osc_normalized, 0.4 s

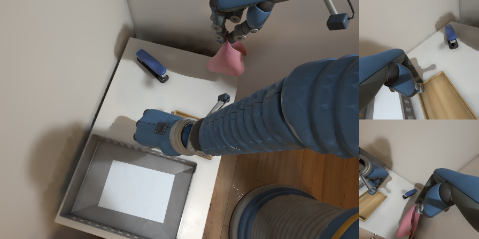R 755 120 293, 6 1 -100, 70 71 5, 0, tips 22 62 197, 30 85 201, 11 72 101, -19 69 89. L 665 361 33, -4 -4 -100, -77 -64 5, 0, tips 27 -62 198, 30 -88 201, 11 -72 102, -19 -69 90. Camera 469 417 817, 27 -15 -95, -49 -87 0

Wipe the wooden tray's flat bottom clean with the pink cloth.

[0.000, 0.000, 0.000, 0.000, 0.000, 0.000, 1.00, 0.000, 0.000, 0.000, 0.000, 0.000, 0.000, 0.000, 0.000, 0.000, 0.000, 0.000, 0.000, 0.000, 0.000, 0.000, 0.000, 0.000, 0.000, 1.00, 0.000, 0.000, 0.000, 0.000, 0.000, 0.000, 0.000, 0.000, 0.000, 0.000, 0.000, 0.000]
